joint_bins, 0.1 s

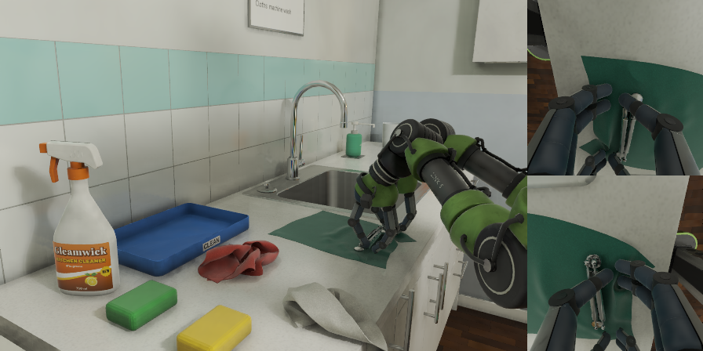R joints 13 -11 127 11 -77 165, 435 -279 26, 0 1 -100, -100 -7 0, 3, tips 0 -11 145, 12 9 146, -12 10 146. L joints -52 15 98 -30 -84 -134, 441 -146 30, 0 -1 -100, 100 -3 1, 9, tips 0 13 145, 12 -12 147, -12 -12 147. Torso joints 680. Base. Camera 186 687 381, 52 -82 -24, -84 -54 1

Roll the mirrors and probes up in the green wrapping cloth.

128 128 129 128 128 128 41 128 129 128 128 128 128 128 127 128 128 128 128 128 128 128 26 128 128 128 128 128 128 128 128 128 128 128 128 128
